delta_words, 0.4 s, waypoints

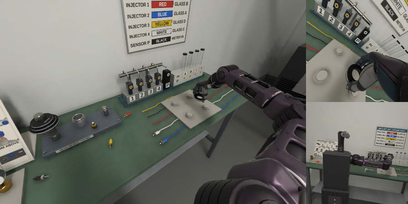R 245 404 545, 0 100 0, -39 0 92, 53, tips 13 6 105, 18 71 105, 3 73 105, -11 68 102, -23 69 91. Base. Head -39 39. Camera 507, 0 63 78, 100 0 0

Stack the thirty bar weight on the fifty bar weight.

R left 118 up 89 near 36 ccw 8 close 15t499520497i499489499m500492499r501497500l500500500 B500500500
